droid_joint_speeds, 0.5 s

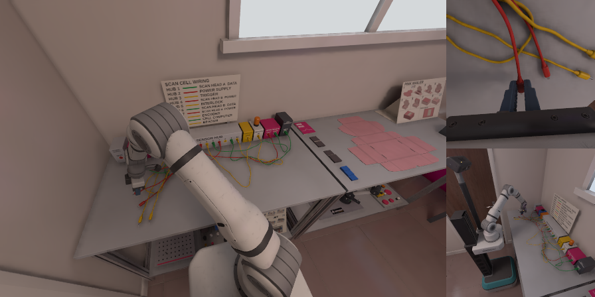R joints -40 46 94 28 37 -88, 488 441 47, -8 30 -95, -96 -28 0, 11. Torso joints 572. Base. Camera 3 132 727, 70 -16 -70, -22 -97 0

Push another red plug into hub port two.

[0.12, -0.15, -0.01, -0.63, 0.10, 1.34, 1.00, 0.000, 0.000, 0.000, 0.000]
